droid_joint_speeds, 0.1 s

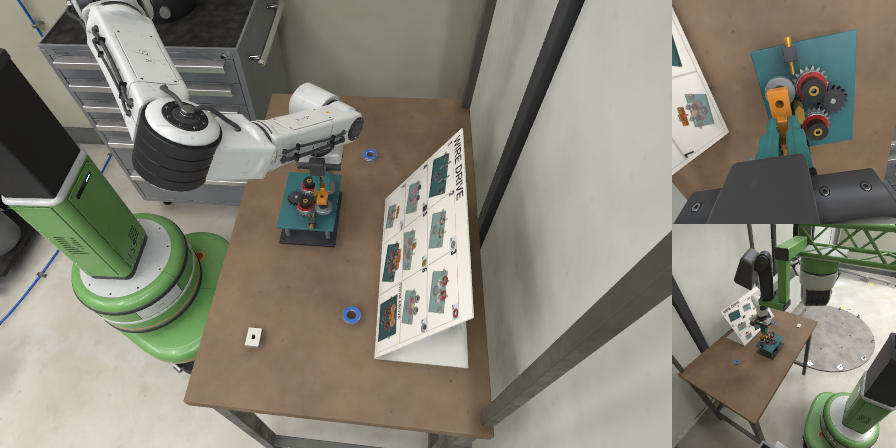R joints 63 89 -121 115 -106 62 -31, 661 -63 147, 0 0 -100, -100 5 0, 11. Torso joints 607. Base. Camera 781 -702 935, -9 55 -83, 100 7 -6

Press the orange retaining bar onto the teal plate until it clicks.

[0.00, -0.03, -0.03, -0.05, -0.02, -0.02, -0.04, 1.00, 0.000, 0.000, 0.000, 0.00]
